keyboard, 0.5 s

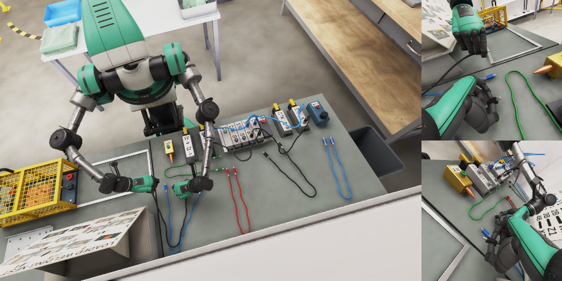R -368 926 233, 4 99 -13, 93 1 37, 1, tips 18 35 106, 19 57 107, 7 45 63, -10 43 56, -22 42 51. L -231 982 260, -12 93 34, 94 0 33, 3, tips 18 -33 106, 19 -58 107, 7 -45 63, -10 -43 56, -22 -42 51. Base. Camera 992, -8 89 45, 100 9 0

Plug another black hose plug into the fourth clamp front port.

R> x1 L> d1 f8 s1 x3
